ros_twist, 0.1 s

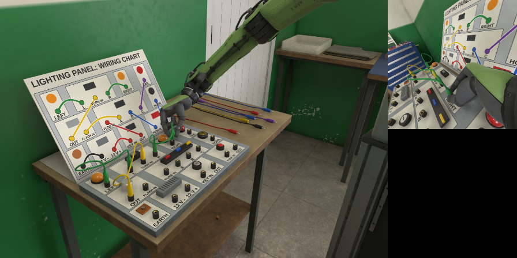R 213 -576 878, 45 63 -64, 79 -61 -5, 0, tips 14 36 124, 16 58 125, 7 45 62, -10 44 55. Camera 702 93 1332, -58 -67 -47, -76 65 1

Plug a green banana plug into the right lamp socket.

twist: {linear: {x: 0.000, y: 0.000, z: 0.000}, angular: {x: 0.00, y: 0.00, z: 0.00}}
gripper: {position: 0.000}
thumb: {thumb_x: 0.000, thumb_y: 0.000, thumb_z: 0.000}
index: {index_x: 0.000, index_y: 0.000, index_z: 0.000}
middle: {middle_x: 0.000, middle_y: 0.000, middle_z: 0.000}
ring: {ring_x: 0.000, ring_y: 0.000, ring_z: 0.000}
